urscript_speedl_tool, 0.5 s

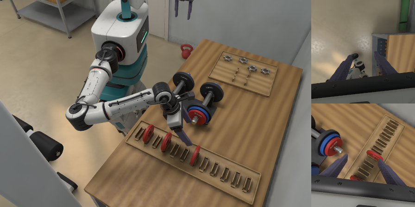R 126 841 564, 44 90 -2, -7 1 -100, 103. L 167 830 1475, 0 100 0, 91 0 -41, 75. Base. Camera 988, -1 76 65, 100 1 0

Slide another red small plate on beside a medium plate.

speedl(in_tool([-0.014, 0.045, 0.006, -0.30, -0.02, 0.59]), a=5) # right
rq_move(49) # right
speedl(in_tool([0.000, 0.000, 0.000, 0.00, 0.00, 0.00]), a=5) # left
rq_move(106) # left
set_base([0.000, 0.000, 0.000])
